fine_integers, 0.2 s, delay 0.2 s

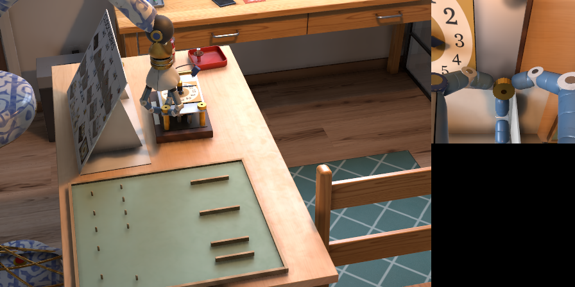R 575 -23 86, 0 0 -100, -44 -90 0, 25, tips 0 -22 132, 18 10 132, -17 8 132. Base. Camera 419 -1661 1183, 14 79 -59, 98 -19 -2
57525,-2257,8558,30560,-7137,60,2503,0,-2203,13193,1831,951,13194,-1688,847,13228,0,0,0

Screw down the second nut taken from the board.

57632,-2318,8782,30396,7845,91,3323,0,-2394,13193,2167,1195,13191,-2099,1200,13229,7,-18,0
